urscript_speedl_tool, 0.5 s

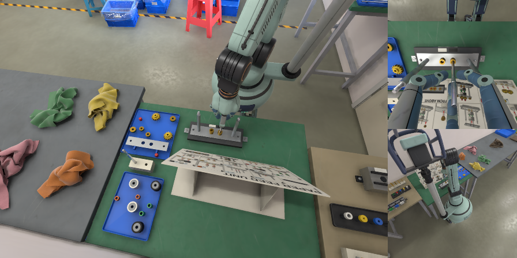R 93 581 359, 0 100 -1, 76 -1 -65, 20, tips 0 -18 146, 16 9 146, -15 9 147. Base. Camera 1484, -2 88 48, 100 3 0

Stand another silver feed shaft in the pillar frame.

speedl(in_tool([0.001, -0.001, -0.070, 0.00, 0.00, 0.00]), a=5)
rq_move(210)
set_thumb([0.000, 0.000, 0.000])
set_index([0.000, 0.000, 0.000])
set_middle([0.000, 0.000, 0.000])
set_base([0.000, 0.000, 0.000])
